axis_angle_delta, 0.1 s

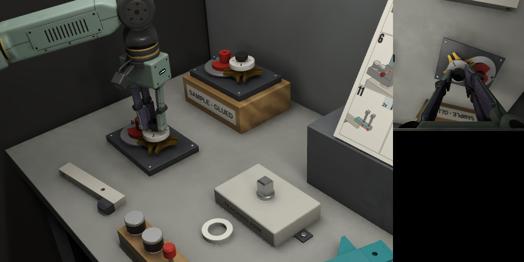R 714 68 81, 0 1 -100, 2 100 1, 26. Base. Camera 12 -597 664, 66 52 -54, 57 -82 -10

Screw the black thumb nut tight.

position: 0.0 0.1 0.1; rotation: 0.00 0.00 -1.00 11.0; gripper: 0.1
